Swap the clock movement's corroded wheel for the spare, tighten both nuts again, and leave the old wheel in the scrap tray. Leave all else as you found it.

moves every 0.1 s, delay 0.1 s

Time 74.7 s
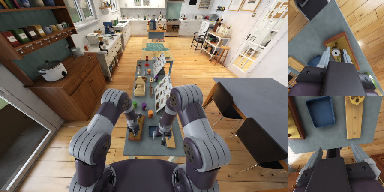C544 R531684325500600500600500500094e534559309 L478692339500600499432500573038e470569315

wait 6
L500499499500507500500
L500499499500519500500
L500499499500528500500
L499500499500531500500
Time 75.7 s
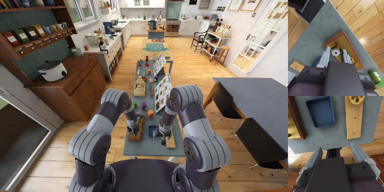C544 R531684325500600500600500500094e534559309 L478692339500600499446501584038e470569315

L499500499500532500500
L500499499500532500500
L500499499500531500500
L500499499500531500500
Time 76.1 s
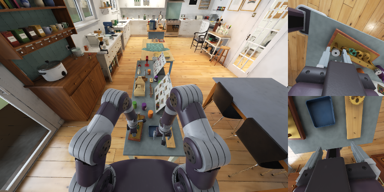C545 R531684325500600500600500500094e534559309 L478692339499600499490501599038e470569315

L499499499500532500500
L499499499500531500500
L500500499500531500500
L500500499500531500500
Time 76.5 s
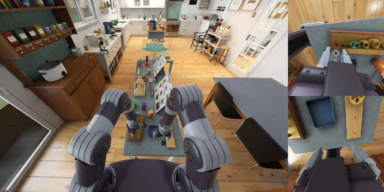C544 R531684325500600500600500500094e534559309 L477692339499600500535501594038e470569315

L500499499500531500500
L500499499500531500500
L500499499500532500500
L500499499500532500500
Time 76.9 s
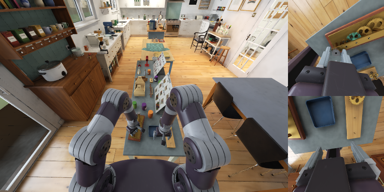C544 R531684325500600500600500500094e534559309 L478692339499600500574501568038e470569315

L500499499500531500500
L500499500499531500500
L500499500499531500500
L500499499500531500500
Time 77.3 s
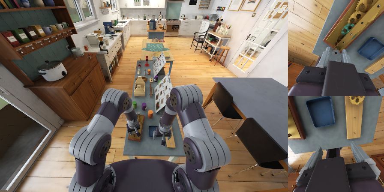C544 R531684325500600500600500500094e534559309 L478692339499600499596501527038e470569315

L500500499500531500500
L500500499500531500500
L500499499500531500500
L500499499500531500500
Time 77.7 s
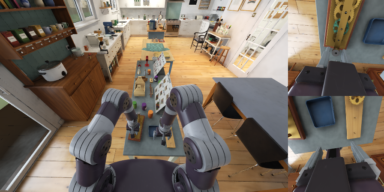C544 R531684325500600500600500500094e534559309 L478692339499600500598501481038e470569316

L500499499500531500500
L500499499500532500500
L500499499500532500500
L500499499500524500500
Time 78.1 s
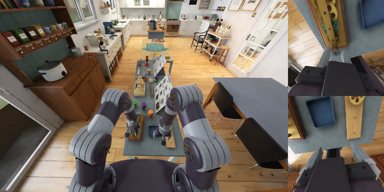C544 R531684325500600500600500500094e534559309 L478692339499600500579501439038e470569315

L499499499500512500500
hold
hold
L500500499
hold
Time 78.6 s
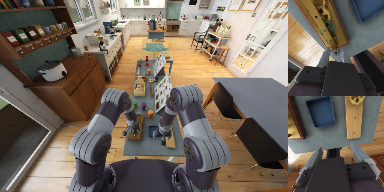C544 R531684325500600500600500500094e534559309 L478692339499600500568501427038e470569315

hold
hold
L500499499500500500496
hold
L500499499500500500496
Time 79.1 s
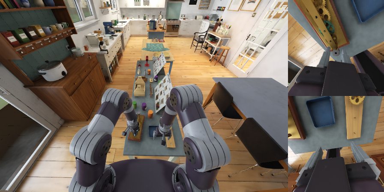C544 R531684325500600500600500500094e534559309 L478692339499600500568501427034e470569316

hold
L500499499500500500496
hold
L500499500500500499496
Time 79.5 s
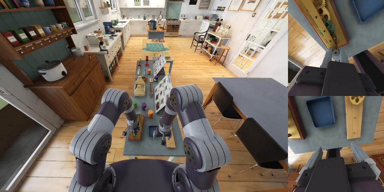C544 R531684325500600500600500500094e534559309 L478692339499600500568501427026e470569316

hold
L500499499501500500496
hold
hold
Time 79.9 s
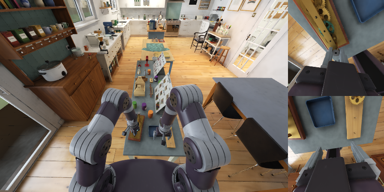C544 R531684325500600500600500500094e534559309 L478692339500600500568500427024e470569316

hold
hold
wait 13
L500499499500491500500
L500499499500475500500
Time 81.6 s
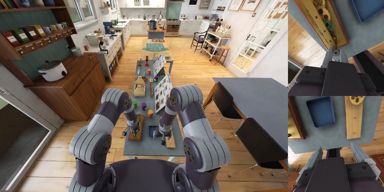C545 R531684325500600500600500500094e534559309 L478692339500600500569501428024e470569315

L500499499500464500500
L500499500500460500500
L500499500500459500500
L500499500500460500500
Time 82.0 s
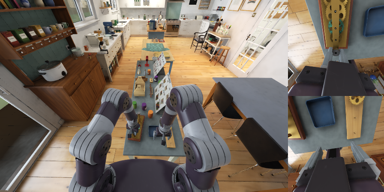C544 R531684325500600500600500500094e534559309 L478692339499600500596501472024e470569315

L500499500500460500500
L500499499500459500500
L500499499501459500500
L500499500500459500500
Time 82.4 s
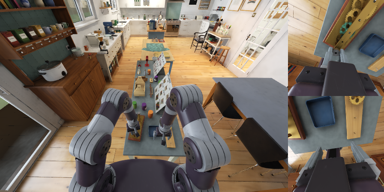C544 R531684325500600500600500500094e534559309 L478692339500600500595501531024e470569316

L499499499500460500500
L499499499501460500500
L499499499500459501500
L500499499500459500500
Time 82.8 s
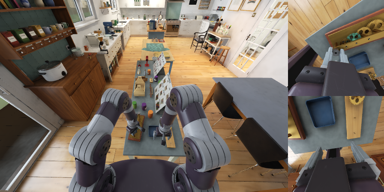C544 R531684325500600500600500500094e534559309 L478692339500600500561501579024e470569315

L500499499500459500500
L500499499500460500500
L500499499501460500500
L500499499500459500500
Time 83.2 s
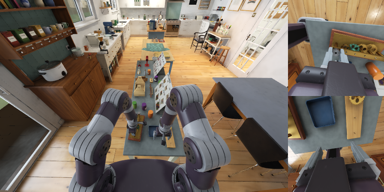C544 R531684325500600500600500500094e534559309 L478692339500600499506501600024e470569315

L499499499500459500500
L499499499500460501500
L500499499500460501500
L500499499500469500500
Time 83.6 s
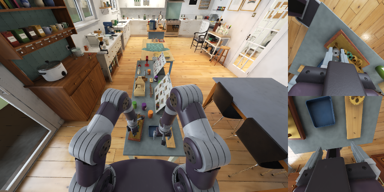C544 R531684325500600500600500500094e534559309 L478692339500600499449501586024e470569315

L500499499501484500500
hold
hold
L500499499500500500500
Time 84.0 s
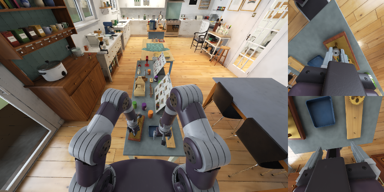C544 R531684325500600500600500500094e534559309 L478692339500600500432500573024e470569315

hold
hold
hold
hold
L500498499
hold
L500499499
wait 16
L500499499500500500514
hold
hold
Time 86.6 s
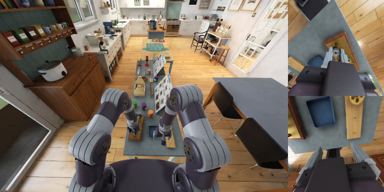C545 R531684325500600500600500500094e534559309 L478691339500600500432500573029e470569315

hold
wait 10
L500499499500507500500
L500499499500519500500
L500499499500528500500
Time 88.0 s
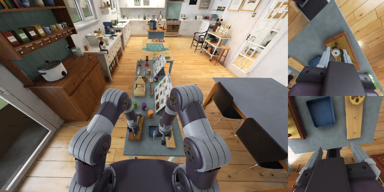C544 R531684325500600500600500500094e534559309 L478691339500600499434500575038e470569315

L499500499500532500500
L499500499500532500500
L500499499500531500500
L500499499500531500500
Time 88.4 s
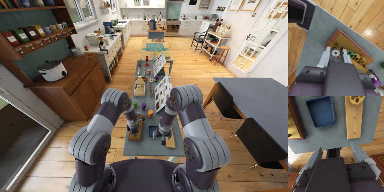C544 R531684325500600500600500500094e534559309 L478692339500600499472500596038e470569315

L500499499500532500500
L499499499500532500500
L500499499500531500500
L500500499500531500500
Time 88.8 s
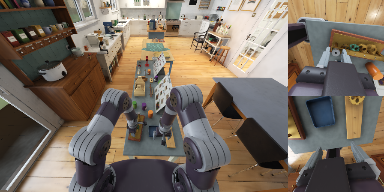C544 R531684325500600500600500500094e534559309 L478691339499600500519500598038e470569315

L500500499500531500500
L500499499500531500500
L500499499500531500500
L500499499500532500500
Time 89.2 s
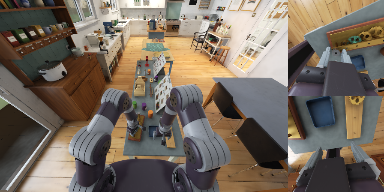C544 R531684325500600500600500500094e534559309 L478692339499600500560501580038e470569315

L500499499499532500500
L500499500499532500500
L500499500500531500500
L500499499500531499500
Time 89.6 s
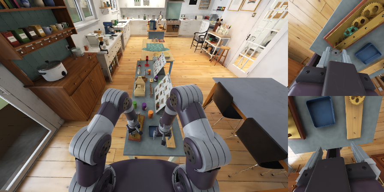C544 R531684325500600500600500500094e534559309 L478691339499600499590501543038e470569315

L500499499500531500500
L499500499500531500500
L499500499500532500500
L500499499500531500500
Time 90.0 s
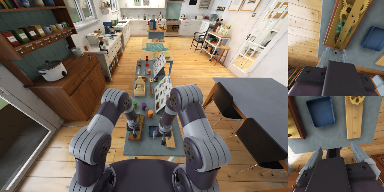C544 R531684325500600500600500500094e534559309 L478692339499600500600501499038e470569315

L500499500500531500500
L500499499500531500500
L500499499500532500500
L500499499500531500500
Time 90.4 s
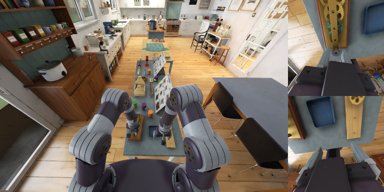C544 R531684325500600500600500500094e534559309 L478692339499600500589500454038e470569315

L500499499500524500500
L500499499500512500500
hold
hold
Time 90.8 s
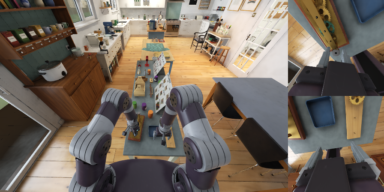C544 R531684325500600500600500500094e534559309 L478691339499600500568500427038e470569315

L499500498
hold
hold
hold
L500499499500500500496
